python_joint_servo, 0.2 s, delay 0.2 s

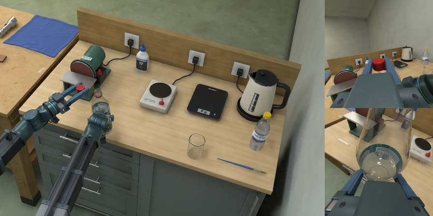R joints -7 117 129 15 -44 -28, 860 -32 105, 70 27 -67, 43 -90 9, 75. L joints -4 68 92 107 -22 -106, 825 32 290, 90 -42 11, -42 -91 0, 34. Torso joints 676. Camera -232 -585 1397, 69 18 -71, 33 -94 8
right.servo_j([-0.115, 0.117, 0.129, 0.270, -0.762, -0.484])
right.gripper.move(0.075)
left.servo_j([-0.069, 0.068, 0.092, 1.875, -0.378, -1.857])
left.gripper.move(0.034)
torso.move(0.676)

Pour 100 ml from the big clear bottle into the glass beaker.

right.servo_j([-0.051, 0.113, 0.125, 0.112, -0.724, -0.397])
right.gripper.move(0.065)
left.servo_j([-0.108, 0.076, 0.100, 1.546, -0.461, -1.548])
left.gripper.move(0.000)
